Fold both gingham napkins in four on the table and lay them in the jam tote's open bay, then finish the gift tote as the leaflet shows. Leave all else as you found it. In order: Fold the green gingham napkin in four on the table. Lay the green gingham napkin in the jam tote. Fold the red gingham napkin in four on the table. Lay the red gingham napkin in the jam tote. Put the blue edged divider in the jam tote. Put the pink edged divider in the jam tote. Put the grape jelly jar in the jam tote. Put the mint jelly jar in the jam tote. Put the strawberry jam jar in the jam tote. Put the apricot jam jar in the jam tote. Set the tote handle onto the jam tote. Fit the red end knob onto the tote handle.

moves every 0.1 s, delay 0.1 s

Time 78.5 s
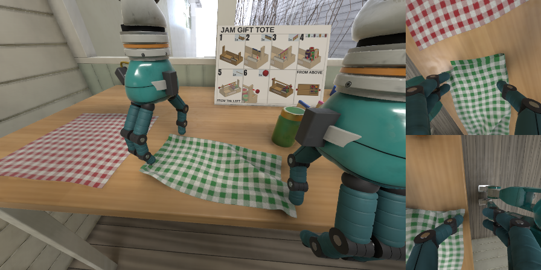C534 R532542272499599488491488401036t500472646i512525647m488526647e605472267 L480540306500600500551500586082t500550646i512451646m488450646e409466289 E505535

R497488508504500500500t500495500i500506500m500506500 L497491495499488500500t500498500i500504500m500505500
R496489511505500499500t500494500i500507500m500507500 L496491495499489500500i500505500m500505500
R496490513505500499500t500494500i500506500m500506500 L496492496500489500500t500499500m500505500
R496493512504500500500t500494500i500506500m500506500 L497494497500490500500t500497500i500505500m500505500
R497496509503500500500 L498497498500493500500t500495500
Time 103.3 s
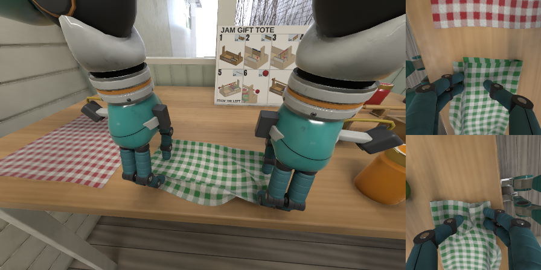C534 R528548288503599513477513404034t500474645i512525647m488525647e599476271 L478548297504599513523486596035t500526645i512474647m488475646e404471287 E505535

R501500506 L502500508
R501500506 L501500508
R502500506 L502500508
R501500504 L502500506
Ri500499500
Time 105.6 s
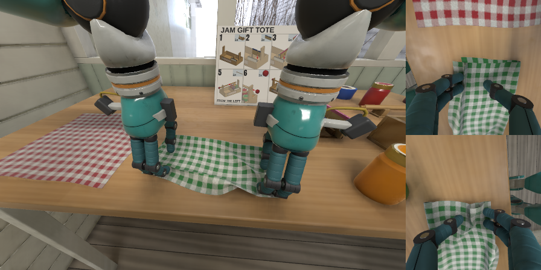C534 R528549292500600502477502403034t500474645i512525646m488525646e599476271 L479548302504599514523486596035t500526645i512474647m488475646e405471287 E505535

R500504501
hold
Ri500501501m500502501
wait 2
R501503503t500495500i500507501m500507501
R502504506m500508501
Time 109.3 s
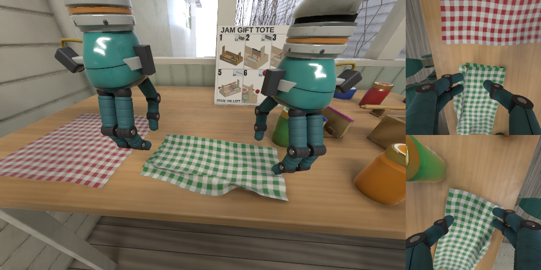C534 R530539298499600501518501402068t500456646i512541647m488541647e600470271 L472532302502600508517492598035t500526645i512474647m488475646e399462284 E505535

R500499500499485499500i500495500m500495500 L488492503497497501500
R500499500499485500500t500505500i500495500m500495500 L487492503498497500500
R501499500500485500500t500505500i500495500m500495500 L486493503498498500500
R501499500500485500500t500505500i500495500m500495500 L486493503497498501500
R501499499500485500500t500505500i500495500m500495500 L486494503497498501500
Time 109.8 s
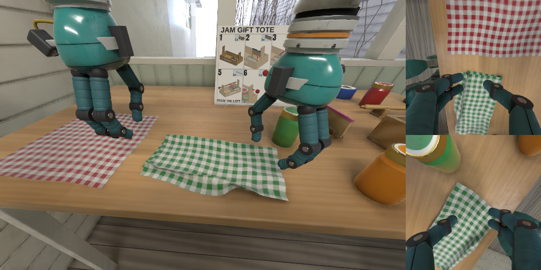C534 R530538298500600501546501411054t500463646i512534647m488534647e600469271 L465528304501600503513497599035t500526645i512474647m488475646e393459281 E505535

R501499500500484500500t500505500i500495500m500495500 L485494503498498501500
R501500500499484500500t500505500i500495500m500495500e499495501 L484495503499498501500e491492492
R500501500499485500500t500505500 L484494504499499500500
R500502500500485500500 L483494506
R501503500500485500500t500506498i500495499m500495499 L481495506
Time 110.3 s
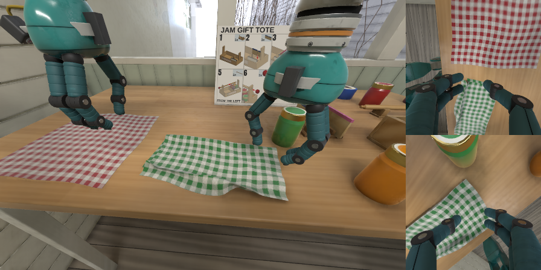C534 R531537298500600500570500429039t500470646i512527647m488527647e600467271 L457524305500600500509500600035t500526645i512474647m488475646e389455277 E505535

R501502500500484500500t500501500i500499500m500499500 L479495507
R501502500500484500500t500504499i500497499m500497499 L478496508
R501504500500485500500t500502500i500498500m500497500 L477496508
R501505500500485500500t500501500i500499500m500499500 L476496509
R501504500500485500500t500503500i500497500m500497500 L475497509
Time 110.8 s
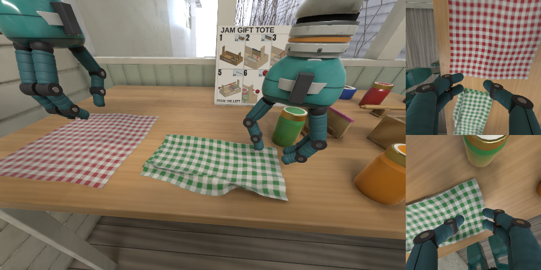C534 R531539298500600500588500452031t500475645i512523646m488523646e600468271 L445522309500600499510501600035t500526645i512474647m488475646e382454271 E505535

R501504500500486500500t500499500i500501500m500501500 L477498507
R500503500500488500500t500502500i500498500m500498500 L480498506
R500503500500491500500t500502501i500498501 L484499506
R501502500501493500500t500501500i500499500m500499500 L488499505
Rt500505499i500497499m500496499
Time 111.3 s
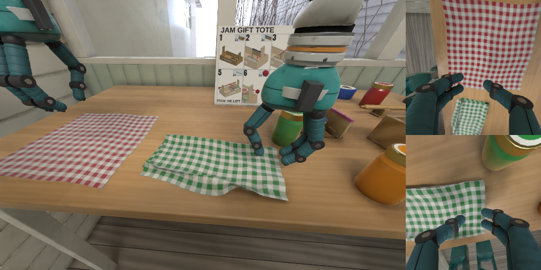C534 R532541298500600500597500475027t500477645i512522646m488521646e600469271 L434520313500600499510501600035t500526645i512474647m488475646e377453266 E505535

R500500500500499500500t500501500i500499500m500500501 L498500500
Rt500503500i500497500m500498500
R500500500t500500501i500500501m500500501
R500501500t500502500i500499500m500498500
R500505499t500499500i500501500m500501500
R501510498500501500500t500499500m500501500
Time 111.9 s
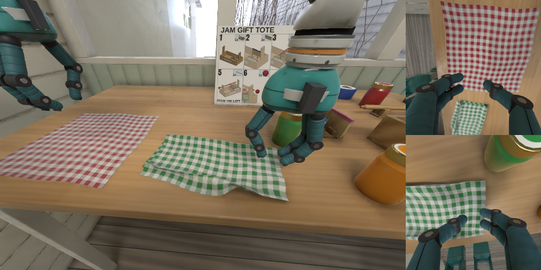C534 R532541298500600500598500478021t500480645i512519646m488519647e600469271 L432520314500600499509501600035t500526645i512474647m488475646e377453265 E505535

R501512498m500501500
R501512498
R501507499
hold
R500500500
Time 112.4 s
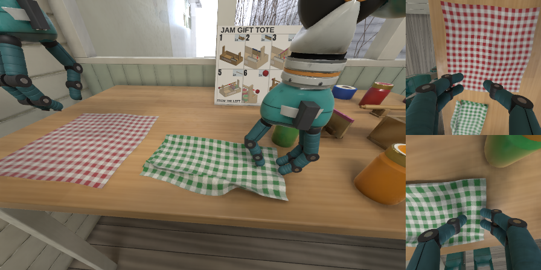C534 R532546297500600500597500477023t500480645i512520646m488519647e600472271 L432520314500600499509501600035t500526645i512474647m488475646e377453265 E505535

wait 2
R500501500
R500502500
R500503500
R500503500
R500503500
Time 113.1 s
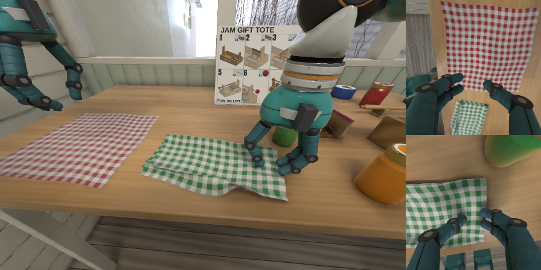C534 R532547297500600500597500477023t500480645i512520646m488519647e600472271 L432520314500600500509500600035t500526645i512474647m488475646e377453265 E505535

R500503500
R500503500
R500503500
R500503500
R500503500
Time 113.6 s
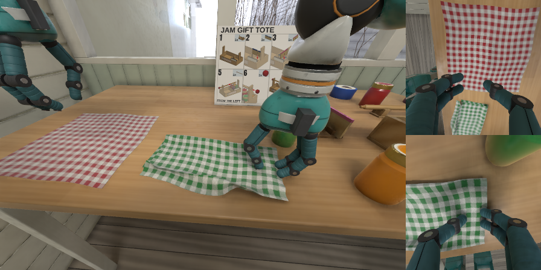C534 R532549297500600500597500477023t500480645i512520646m488519646e600473271 L432520314500600500509500600035t500526645i512474647m488475646e377453265 E505535

hold
Ri500500501
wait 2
Rt500504500i500495500m500496500
R500502500
Rt500504500m500496500
Rt500504500i500496500m500496500
Rt500504500i500496500m500496500
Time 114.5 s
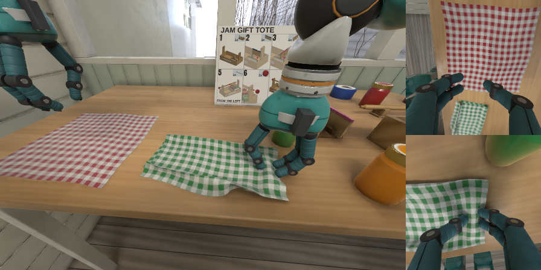C534 R532549298500600500597500477015t500483645i512515646m488516646e600473271 L432521314500600499509501600035t500526645i512474647m488475646e377453265 E505535

Rt500504500m500496500
Rt500504501i500496501m500496501
Rt500504501i500496501m500496501
Rt500505500i500496500m500496500
R500503499t500506500i500495500m500495500
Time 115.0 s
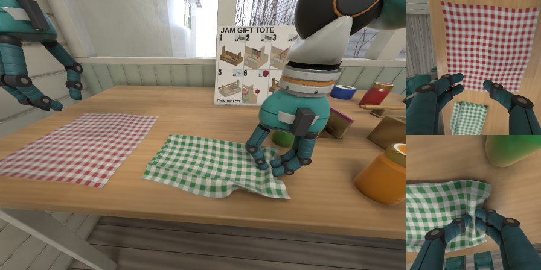C534 R532549298500600500597500477004t500489646i512510647m488510647e600473271 L432520314500600500509500600035t500526645i512474647m488475646e377453265 E505535

Rt500506500i500495500m500495500
Rt500501500i500494500m500495500
Ri500499499m500494499
Rt500504499i500497499m500497499
R500503500t500508497i500495498m500496498
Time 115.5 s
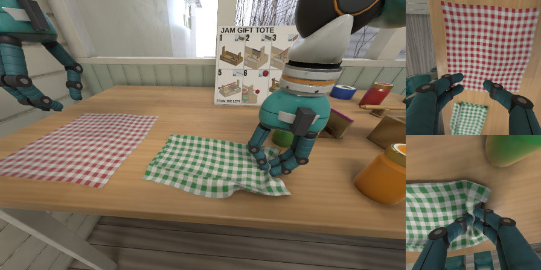C534 R532549298500600500597500477000t500490647i512508648m488506647e600473271 L432520314500600499509501600035t500526645i512474647m488475646e377453265 E505535

Rt500511496i500492497m500494497
Rt500511495i500491497m500493497
Rt500511495
hold
hold
R499499500
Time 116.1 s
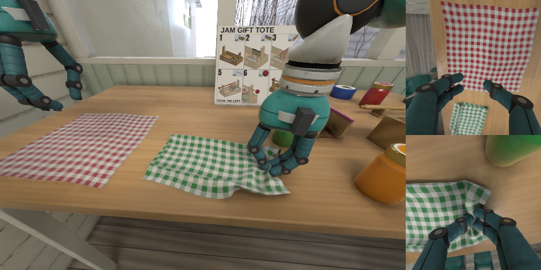C534 R532549298500600500597500477000t500492646i512508647m488506647e600473271 L432520314500600500509500600035t500526645i512474647m488475646e377453265 E505535

R498497500
R497493500m500493497
R495490500
R493487501
R492487502
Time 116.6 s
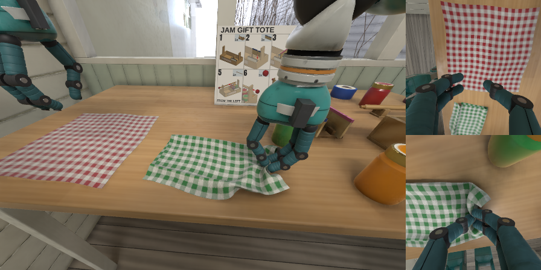C534 R530545297500600500597500477000t500493646i512505647m488506647e599472271 L432520314500600500509500600035t500526645i512474647m488475646e376453265 E505535

R491487503
R490488503
R490489504
R489490503
R488490502
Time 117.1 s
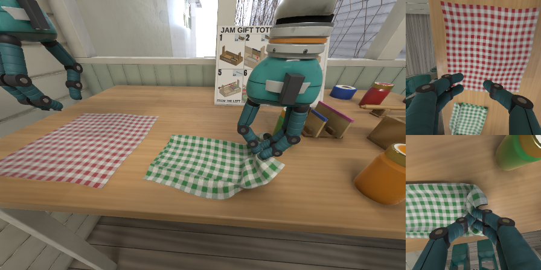C534 R525538299500600500597500477000t500493646i512505647m488506647e595468274 L432520314500600500509500600035t500526645i512474647m488475646e377453265 E505535

R488490503
R488492503
R489494502
R491496501
R493497501
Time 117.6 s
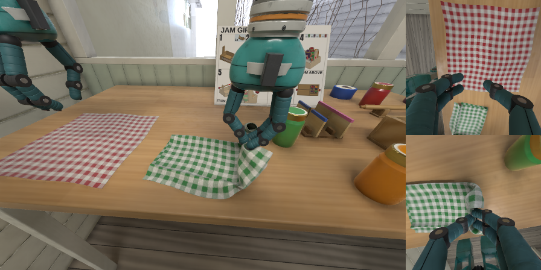C534 R519534300500600500597500477000t500493646i512505647m488506647e590467277 L432520314500600500509500600035t500526645i512474647m488475646e377453265 E505535

R497498501
hold
hold
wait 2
R497498501
R494495501
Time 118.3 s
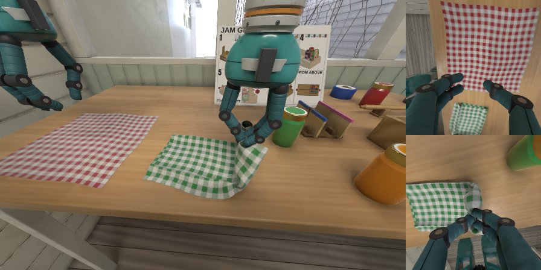C534 R518533301500600500597500477000t500493646i512505647m488506647e588466278 L432520314500600500509500600035t500526645i512474647m488475646e377453265 E505535

R491493502
R490492502
R488491502
R486491503
R486492504
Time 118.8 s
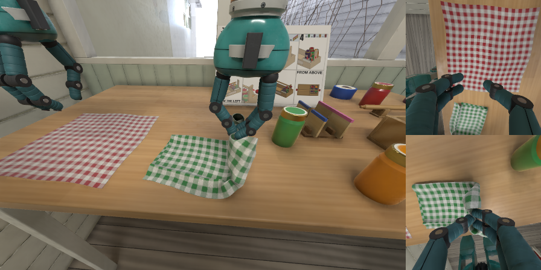C534 R513529302500600500597500477000t500493646i512505647m488506647e584464279 L432520314500600500509500600035t500526645i512474647m488475646e377453265 E505535

R486495504
R486498504
R486500503
R486503503
R485505504
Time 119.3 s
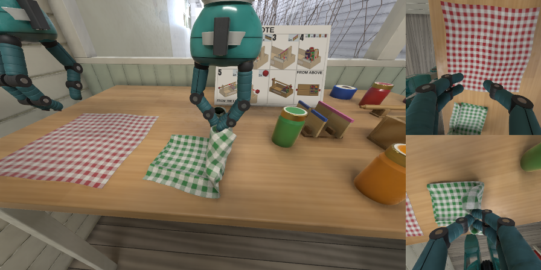C534 R505527304500600500597500477000t500493646i512505647m488506647e576464282 L432520314500600500509501600035t500526645i512474647m488475646e377453265 E505535

R485507504
R485508504
R485509503500500499500
R486509503500500498500
R486509503499500495500
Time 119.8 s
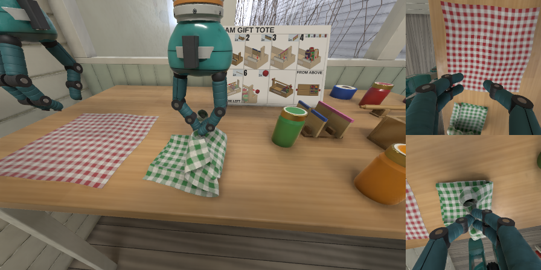C534 R497531306501600499597499477000t500493646i512505647m488506647e567466283 L432520314500600500509501600035t500526645i512474647m488475646e377453265 E505535

R487509503499500493500
R487510503499500493500
R487510503499500493500
R489510503498500493500
R490509503499500494500
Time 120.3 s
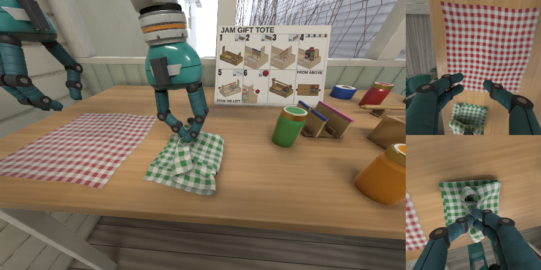C534 R490536307512599497597487477000t500493646i512505647m488506647e552468284 L432520314500600500509501600035t500526645i512474647m488475646e377453265 E505535

R493508502499500496500
R495505501500500497500
hold
hold
R501500500500500500500
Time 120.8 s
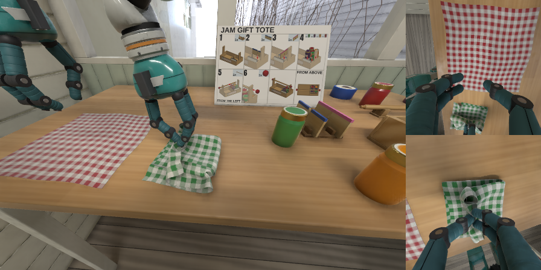C534 R486539308520598496595480477000t500493646i512505647m488506647e543469283 L432520314500600500509501600035t500526645i512474647m488475646e377453265 E505535

hold
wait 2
R497502501499500499500
R495504502499500498500
R491507502499500497500
R488508503499500496500
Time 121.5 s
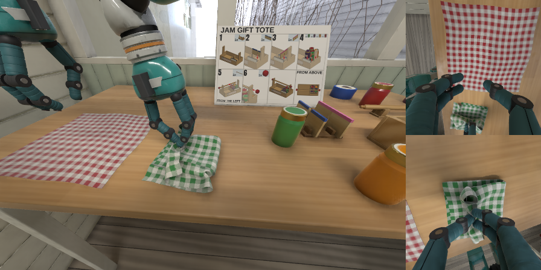C534 R486540309521598495595478478000t500493646i512505647m488506647e541470283 L432520314500600500509501600035t500526645i512474647m488475646e376453265 E505535

R487509503499499495500
R488509503499499495500
R490508502499500496500
R494505501
R497502500
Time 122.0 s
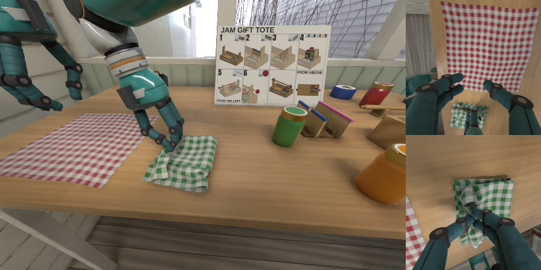C534 R480545310529595492593470479000t500493646i512505647m488506647e526473278 L432520314500600499509501600035t500526645i512474647m488475646e377453265 E505535

hold
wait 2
Rt500507497i500497498m500496498
Rt500495499i500507500m500507500
Rt500482500i500519500m500518500
Rt500478500i500521500m500521500
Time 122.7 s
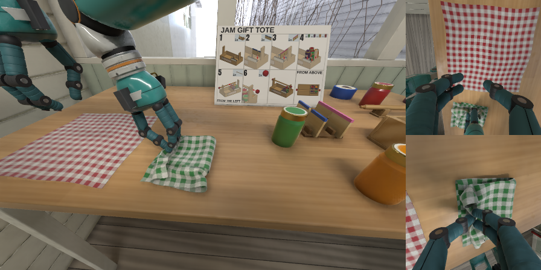C534 R479545310530595492593469479000t500493645i512506646m488507647e525474277 L432520314500600500509501600035t500526645i512474647m488475646e377453265 E505535

Ri500516500m500516500
hold
hold
hold
hold
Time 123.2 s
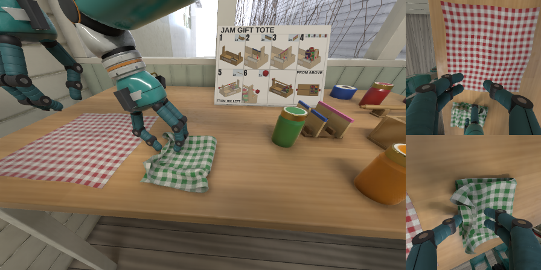C534 R479545310530595492593469479039t500471646i512527647m488527647e525474277 L432520314500600500509501600035t500526645i512474647m488475646e377453265 E505535

hold
hold
hold
hold
R499497501
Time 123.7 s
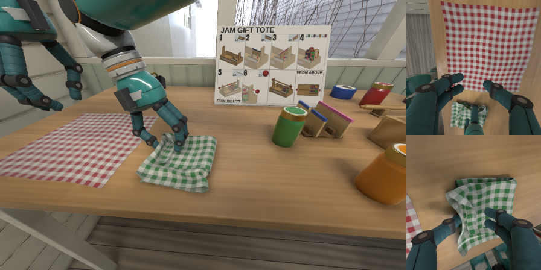C534 R479545310530595492593469479040t500471646i512528647m488528647e525474277 L432520314500600500509501600035t500526645i512474647m488475646e377453265 E505535

R499493501
R498488500
R498484499
R499484499501500503500
R501485499502500507500
